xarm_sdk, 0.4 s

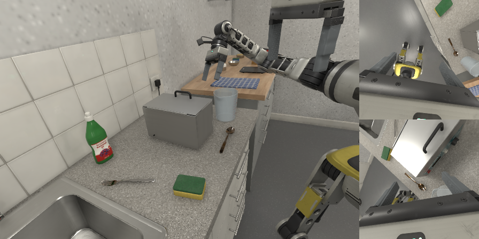R 332 -482 251, 44 28 -86, 8 -96 -27, 110. L 339 -41 402, 0 0 -100, 0 -100 0, 110. Camera 654 280 504, -18 -86 -48, -96 27 -11
right.set_servo_cartesian([332.1, -481.7, 251.5, -162.5, -26.2, -3.3])
right.set_gripper_position(850)
left.set_servo_cartesian([339.0, -40.7, 402.2, 179.9, 0.0, 0.0])
left.set_gripper_position(850)

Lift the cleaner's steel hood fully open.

right.set_servo_cartesian([376.1, -481.1, 242.8, -162.2, -21.0, -23.7])
left.set_servo_cartesian([338.9, -40.8, 402.0, 179.9, 0.0, 0.0])
